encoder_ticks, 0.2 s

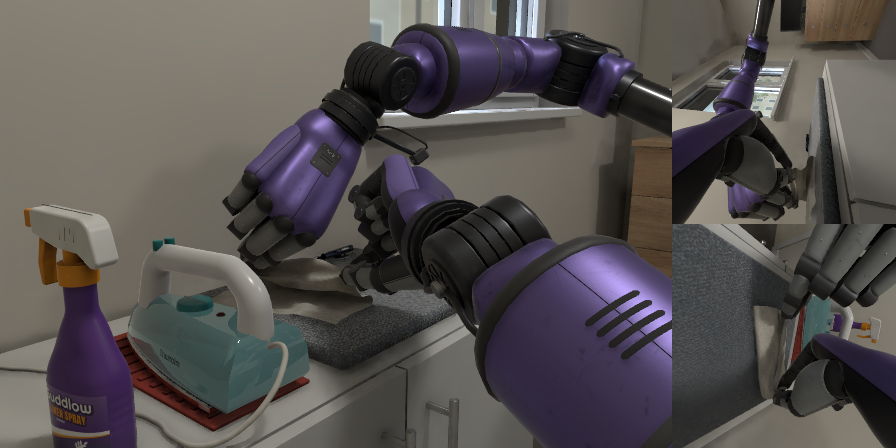R joints -35 137 58 89 96 -48 -54, 1022 -426 878, 62 -45 -65, 24 89 -39, 0, tips 26 71 218, 30 92 221, 11 78 110, -18 75 98, -39 73 89. L joints 93 8 -65 83 99 -28 -75, 867 -316 890, 56 -68 -48, 49 74 -47, 0, tips 26 -70 216, 30 -92 217, 11 -79 109, -18 -75 98, -39 -73 89. Torso joints 130. Camera 949 470 1112, -6 -98 -20, -100 7 -1
1648,3602,2705,3058,3145,1507,1437,0,26,71,218,30,92,221,11,78,110,-18,75,98,-39,73,89,3108,2139,1307,2991,3174,1724,1197,0,26,-70,216,30,-92,217,11,-79,109,-18,-75,98,-39,-73,89,130

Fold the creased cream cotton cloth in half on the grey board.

1645,3614,2704,3048,3150,1499,1433,0,29,100,206,34,61,208,11,79,110,-18,75,98,-37,72,90,3094,2143,1315,2992,3180,1731,1190,0,29,-92,208,33,-73,209,11,-78,110,-18,-75,97,-37,-73,90,130
